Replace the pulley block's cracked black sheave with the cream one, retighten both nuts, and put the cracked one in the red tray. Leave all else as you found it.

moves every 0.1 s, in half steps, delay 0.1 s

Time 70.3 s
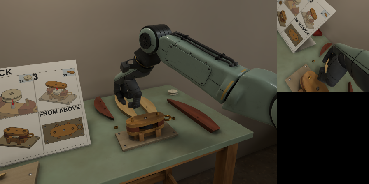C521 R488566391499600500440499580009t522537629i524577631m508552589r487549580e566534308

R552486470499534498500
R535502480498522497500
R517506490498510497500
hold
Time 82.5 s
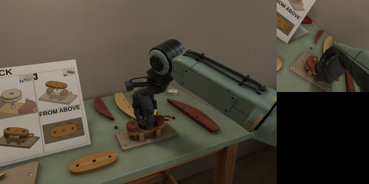C521 R500577384500600500465500594046t519522649i531586650m508587650r487548579e573540298

R500498500t501516497i499491498m500491497r500500496
R500496500t501516497r500500497
R500492500r500500497
R500486500r500501497
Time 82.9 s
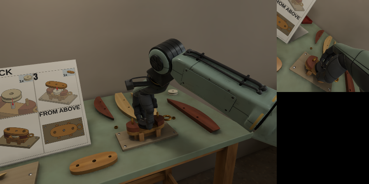C521 R500577384500600500465500594044t519523649i531585650m508586650r487548574e573540298

R500478500
R500470500i499492499r500501497
R500464500
R500466500r500501497
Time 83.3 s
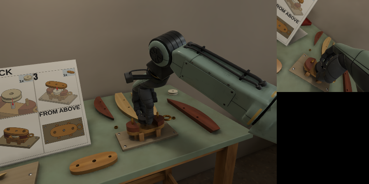C521 R500571384500600500465500594044t519523649i531585650m508586650r487550570e573540298

R500470500
R500478500
R500488500r500501499
hold
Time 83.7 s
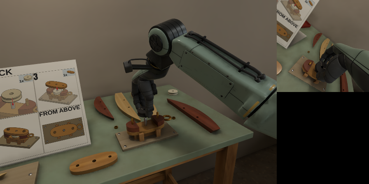C521 R500565384500600500465500594044t519523649i531585650m508586650r487551568e571539300

hold
hold
R515484514501490502500
R530464529503478505500
R542450538505466509500
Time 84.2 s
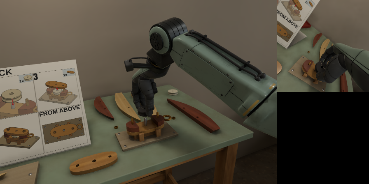C521 R501564385500600500462500593044t519523649i531585650m508586650r487551567e572539300

R550446543505458509500
R551442545506454510500
R548442544507452512500
R548444544506454510500
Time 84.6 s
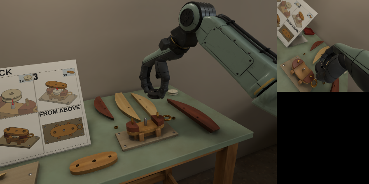C521 R511552394492600503436492577044t519523649i531585650m508586650r487551567e577538307

R544448542505460509500
R536458535501470506500
R525472525500482504500
R513484511501492502500
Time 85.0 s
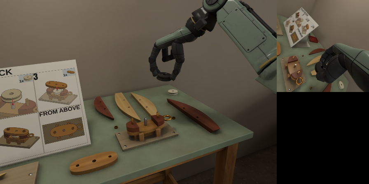C521 R520541403484599504417485554044t519523649i531585650m508586650r487551567e582533319

hold
hold
hold
hold
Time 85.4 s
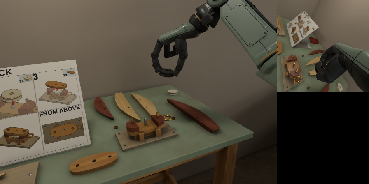C521 R522539404483599504415484551044t519523649i531585650m508586650r487551567e583532322

hold
R500500500 B502500500
B509500500
B519500500
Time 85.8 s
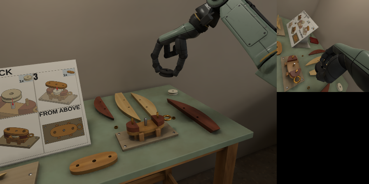C521 R521539405483599503415484551044t519523649i531585650m508586650r487551567e582532322

B528500500
B536500500
B544500500
B550500500
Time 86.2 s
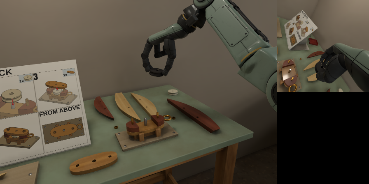C521 R511539409483599504415484551044t519523649i531585650m508586650r487551567e571532326

B554500500
B557500500
B559500500
B559500500
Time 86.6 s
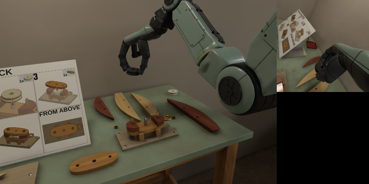C521 R489539417483599503415484551044t519523649i531585650m508586650r487551567e549532334

B557500499
B553500499
B548500500
B541500500
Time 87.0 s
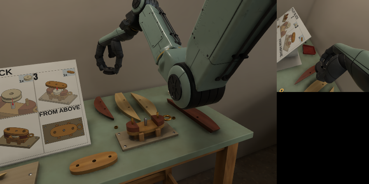C521 R465540427484599503415484551044t519523649i531585650m508586650r487551567e526532343

B534500500
B525500500
B515500500
B506500500
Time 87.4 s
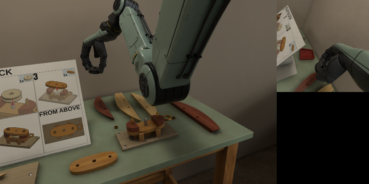C521 R450540432484599503415484551044t519523649i531585650m508586650r487551567e510532349

hold
hold
hold
hold
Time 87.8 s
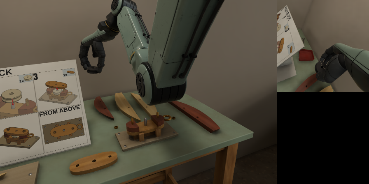C521 R450539432483599503416484551044t519523649i531585650m508586650r487551567e510532350

R467494507501490502500
R438486512503478505500t502516497m499492498
R416482518504466507500
R404482522505458509500
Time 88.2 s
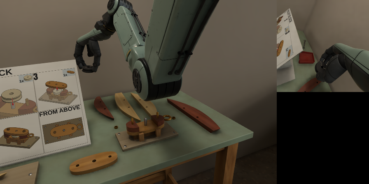C521 R443538434482598503412482544044t519523649i531585650m508586650r487551567e507530353

R406482521506458510500
R414482519507458512500
R424482516506462510500
R434484514505470509500
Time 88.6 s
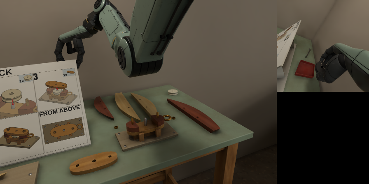C521 R422534438475597499404475513044t520523649i531585650m508586650r487551567e498517366

R438486512504474507500
R442488512504478507500
R447488512503482505500
R461492508502488503500
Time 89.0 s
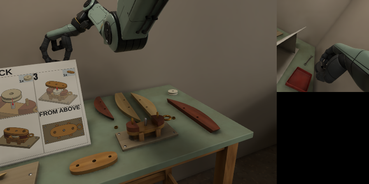C521 R406531441470595495405470490044t520523649i531585650m508586650r487551567e488499377

R481494504502494503500
hold
hold
hold
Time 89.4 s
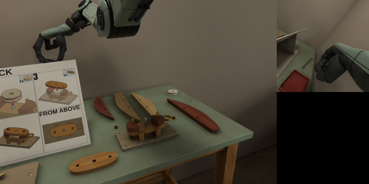C521 R402530442469595495406468486044t520523649i531585650m508586650r487551567e487495378

R500502500
R500510500e500510500
R500522500e500524500
R500534500e500536500
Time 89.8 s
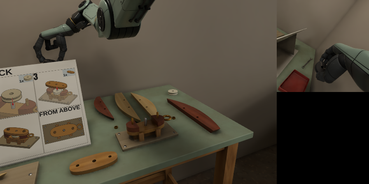C521 R402531442469595495406468486044t520523649i531585650m508586650r487551567e487497378

R500544500e500540500
R500550500t500516497e500540500
R500546500e500540500
R500540500e500540500
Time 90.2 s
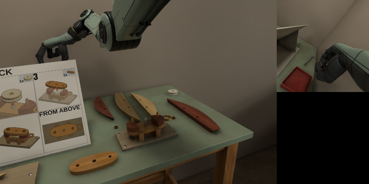C521 R402541442469595495406468486044t520523649i531585650m508586650r487551567e487505378

R500538500e500540500
R500538500e500540500
R500540500e500542500
R500540500e500542500
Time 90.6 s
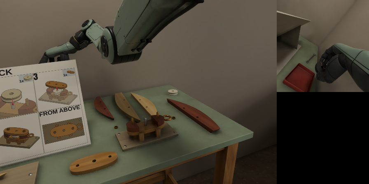C521 R402550442468595495406468486044t519523648i531585650m508586650r487551567e487514378

R500540500e500542500
R500540500e499542498
R502540499e499542498
R502540499e499540498
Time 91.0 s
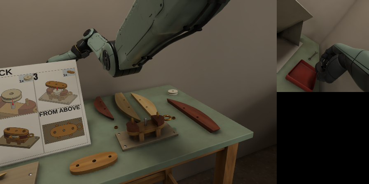C521 R402559442469595495406468486044t519523648i531585650m508586650r487551567e487523378

R500538500e500538500
R499534498e498538501
R499524498e498538501
hold
